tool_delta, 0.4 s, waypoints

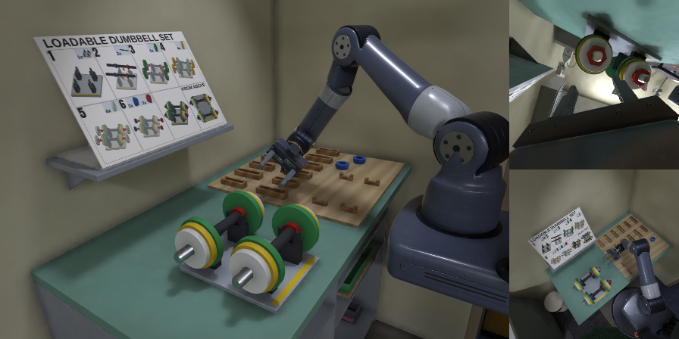R 36 378 912, -50 21 -84, 72 65 -27, 66. Base. Camera 517, -1 37 93, 100 3 0

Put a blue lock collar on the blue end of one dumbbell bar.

R496533361455526480500 B500500500
